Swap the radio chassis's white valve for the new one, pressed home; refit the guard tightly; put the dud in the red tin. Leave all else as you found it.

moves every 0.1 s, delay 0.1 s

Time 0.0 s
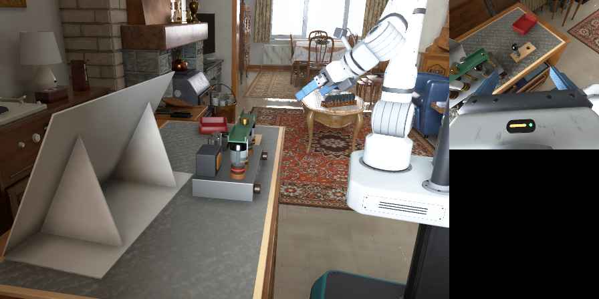C520 R559553496444565552569503572110e638478537

hold
R494498496496504502500
R484494491490509505500
R479493488482518510500
R480494488474527514500
R483495489470532516500
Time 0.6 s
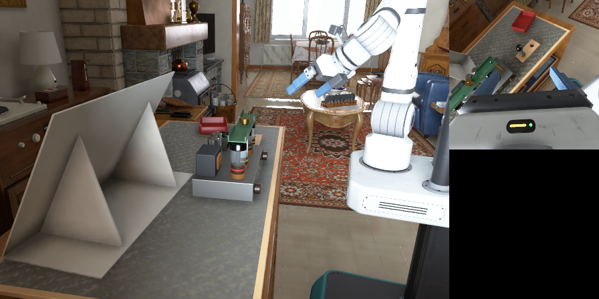C520 R552551492447568550580523555110e636477533

R485497490470534516460
R486498491471535516460
R487498491471536515460
R487497491472537514460
R487497491472539513463
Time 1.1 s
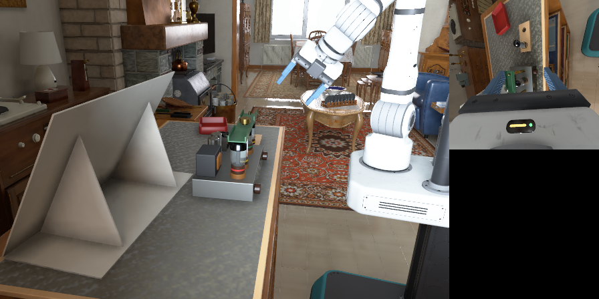C520 R545550487455579542579557478079e632477528

R487498491473540512500
R487499491475540511500
R487499491476541511500
R487499491477542510500
R487498491478542509500
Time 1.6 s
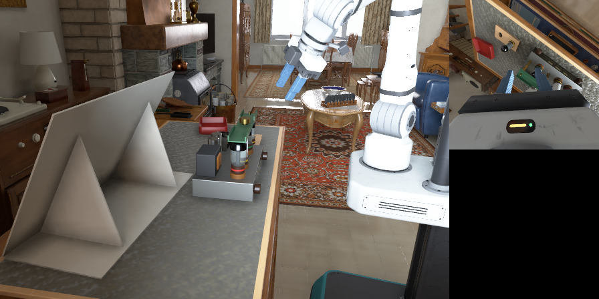C520 R538549482465588533524542413046e627478524

R487499491479543508500
R487499490480544507500
R487499491480545506500
R487499491481545505500
R487500491483545504500
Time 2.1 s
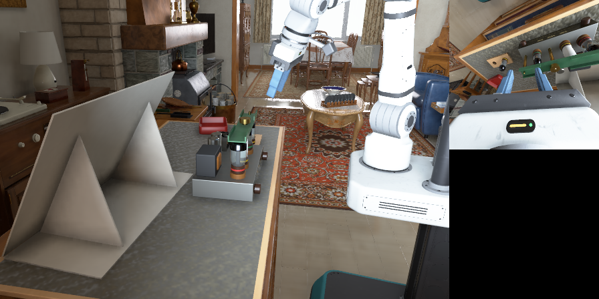C520 R531548477476594522447507416046e619479519

R487501490484546503500
R487501491485547502500
R488500491486547501500
R487501491488547500500
R487502490489547499500
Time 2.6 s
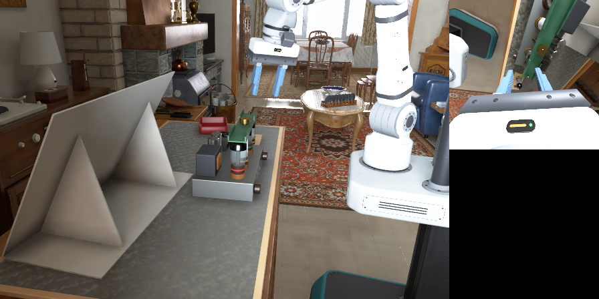C520 R524548472488599512402489485046e611481515

R486503490490548498500
R484504489491547497500
R481506488492545497500
R482509489494534497500
R487509491497519498500
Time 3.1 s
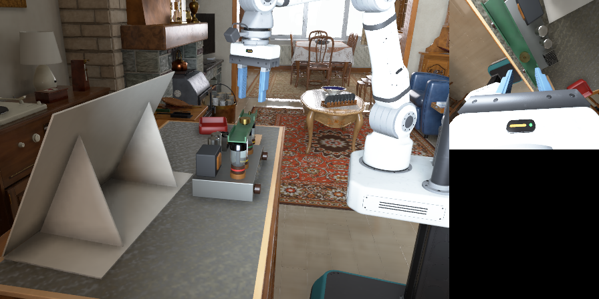C520 R515551466498600502423498564046e599486511

R492507495499508499500
R496504497
hold
R500500500
hold
hold
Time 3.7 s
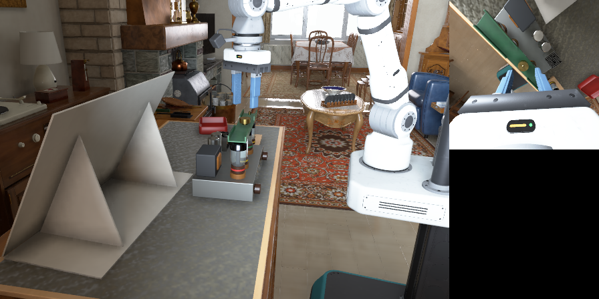C520 R512553464500600500431500572046e594489509

hold
R500508499
R501515498
R501518498
R500515499
R500513500
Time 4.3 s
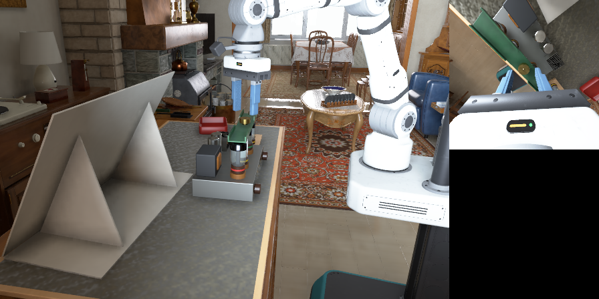C520 R513558464500600500431500572046e594489508

R500511500
R500510500
R500509500500501500471
hold
hold
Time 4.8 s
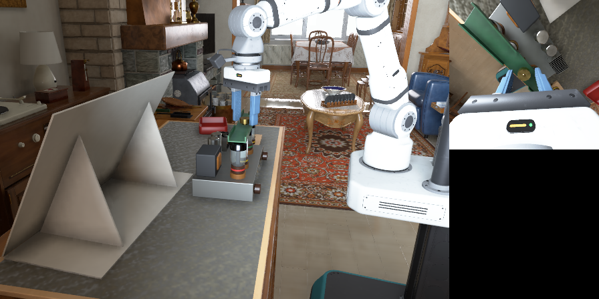C520 R513564464500600500431500572046e593489508

hold
hold
hold
R500500500500495500500
R500500500500475500500
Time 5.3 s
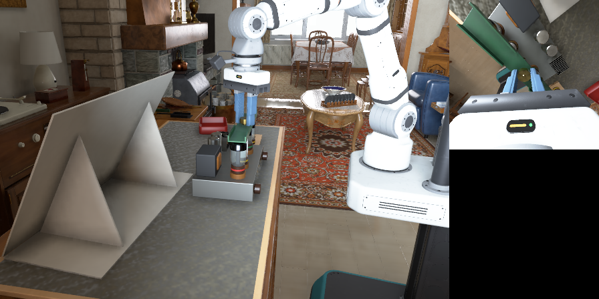C520 R513565464500600500431500573027e593489508

R500500500500453500500
R500500500500441500500
R500500500500439500500
R500500500501439500500
R500500500501439500500
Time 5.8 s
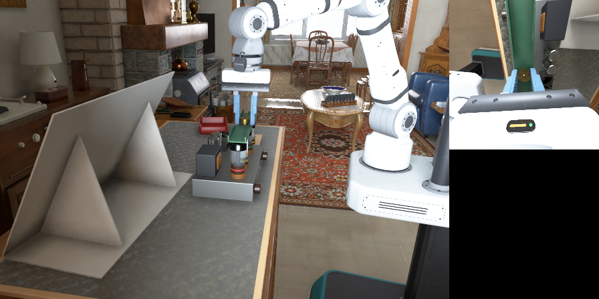C520 R513565464500600500400500503027e593489508

R500500500501439499500
R500500500500438499500
R500500500500438499500
R500500500501439499500
R500500500501439500500
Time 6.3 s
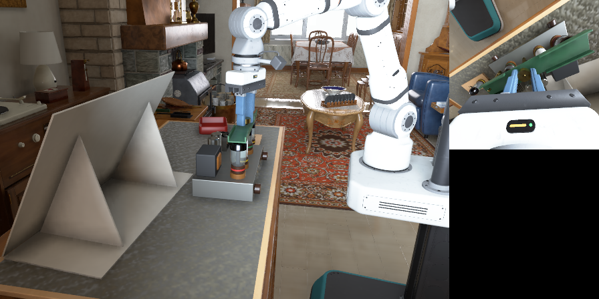C520 R512565464500600500453500412027e593489508

R500500500501439500500
R500500500501439500500
R500500501501438499500
R500500501501438499500
R500499501501439500500
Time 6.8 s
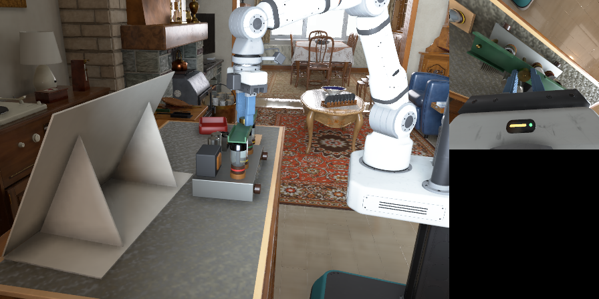C520 R512565464500600499558500418027e593489508

R500499501501439500500
R500499501501439500500
R500499501500439500500
R500499501500438500500
R500499501500438500500
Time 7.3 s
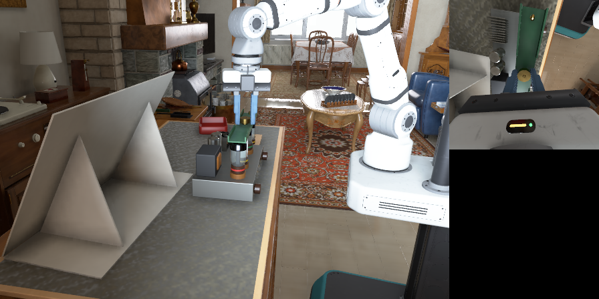C520 R513565464500600500599500514027e593489508

R500499501500439500500
R500499501501439500500
R500499501501439500500
R500499500501439500500
R500499500500443500500
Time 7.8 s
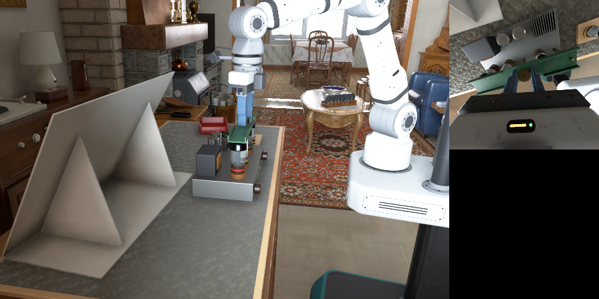C520 R513565464500600500541500591027e593489508

R500499500500463499500
R500499500500485500500
hold
hold
R500499500500501500514
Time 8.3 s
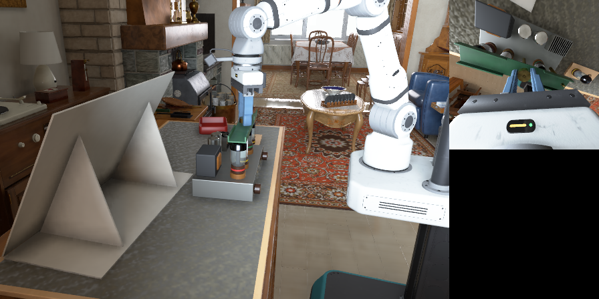C520 R512565464500600500476500597026e593489508

R500499500500505500511
R500499500500525500500
R500500500500547500500
R500501500500559500500
R500500500500561500500
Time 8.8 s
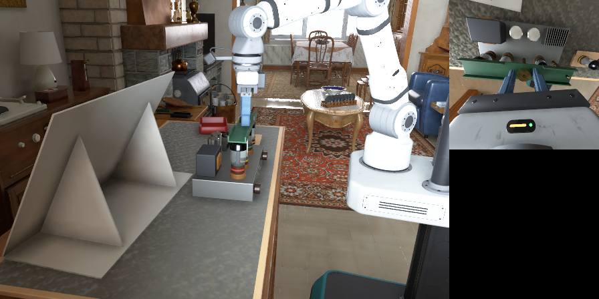C520 R512564464500600500511500599037e593489508

R500499501500561500500
R500500501500560500500
R500500500500560501500
R500500500500561501500
R501499500499561500500
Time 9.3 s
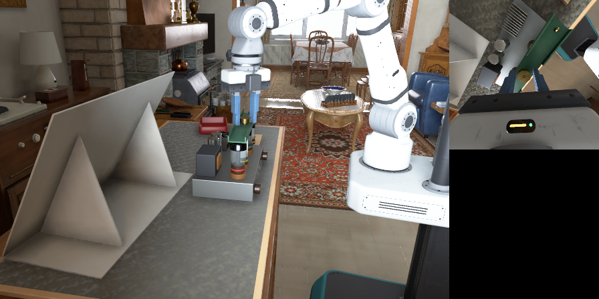C520 R512565464500600500593500536037e593489508

R500500500499561500500
R500500500500561500500
R500500500500561500500
R500500500500561500500
R500500500500561501500
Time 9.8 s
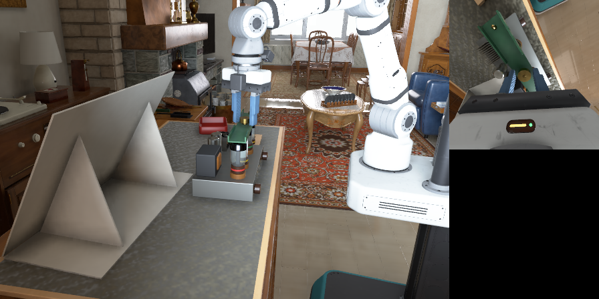C520 R512564464500600500574500433037e593489508

R500500500500561501500
R501499500499560500500
R500499500499560500500
R500500500500561500500
R500500500500561500500
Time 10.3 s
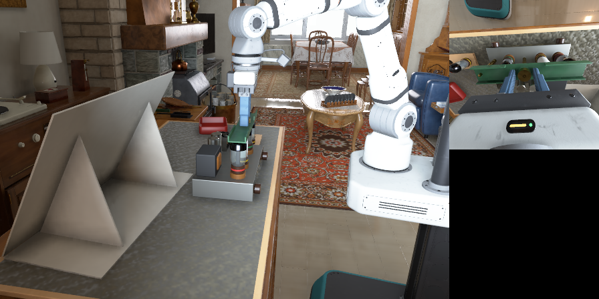C520 R512564464500600500474500403037e593489508

R500500500500561501500
R500500500500561501500
R501500500499561501500
R500500500499561501500
R500499500500561500500
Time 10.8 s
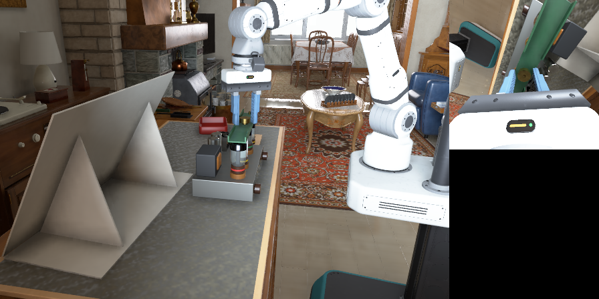C520 R512565464500600500402500479037e593489508

R500500500500560500500
R500500500500557500480
R500499500500538501500
R500500500500514501500
R500500500500481500500
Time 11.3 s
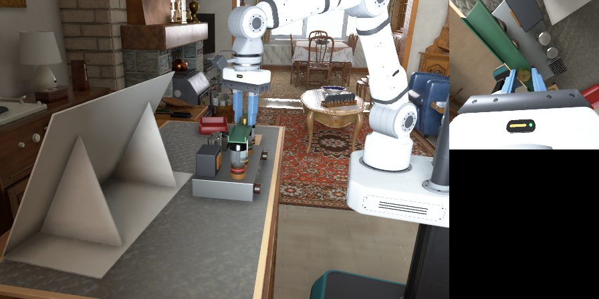C520 R513564464500600500428500569028e593489508

R500500500500454500500
R500500500500441500500
R500500500500438499500
R500500500500438499500
R500500500501439499500
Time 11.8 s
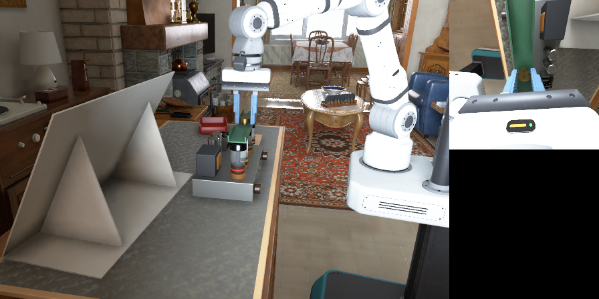C520 R513564464500600500400500503027e593489508

R500500500501439499500
R500500500501439499500
R500500500500439499500
R500500500501438499500
R500500500501438499500
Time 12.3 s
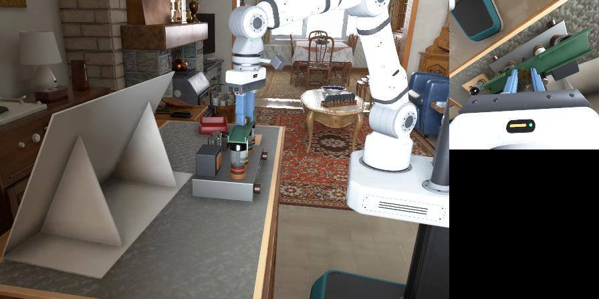C520 R512564464500600500452499412027e593489508

R500500500501439500500
R500500501501439500500
R500500501501439500500
R500500501501438500500
R500500501501438500500
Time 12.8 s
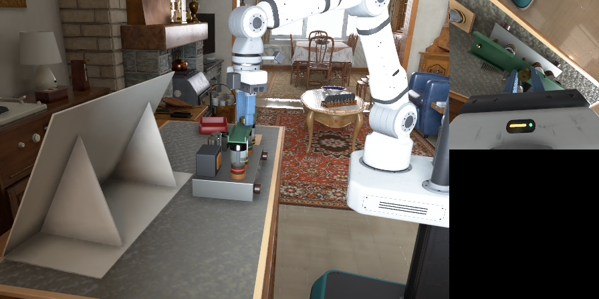C520 R512564463500600499557499418027e593489508

R500500501501439500500
R500500501502439500500
R500500501501439500500
R500500501501439500500
R500500501501439500500
